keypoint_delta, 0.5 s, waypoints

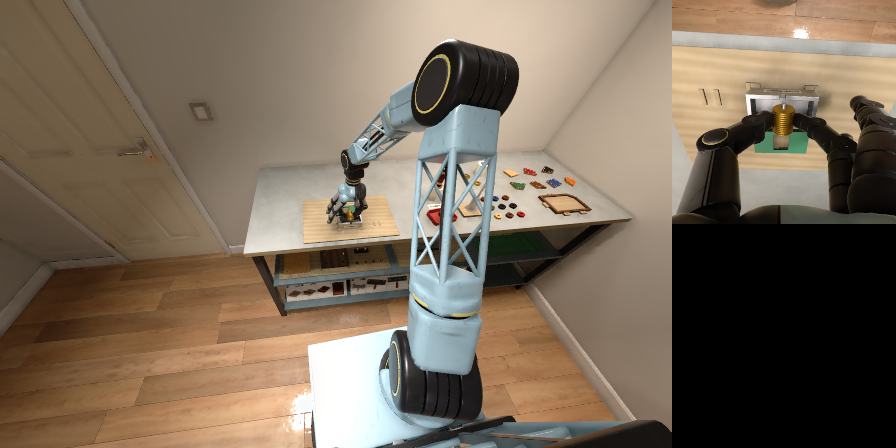R 63 721 706, -2 100 -1, -99 -2 -11, 23, tips 0 -25 175, 30 95 176, 0 21 177, -30 95 177. Camera 804, 0 75 67, 100 0 0

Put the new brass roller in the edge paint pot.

R500516498486500498513501502t500517494i500500500m500476490r500500499
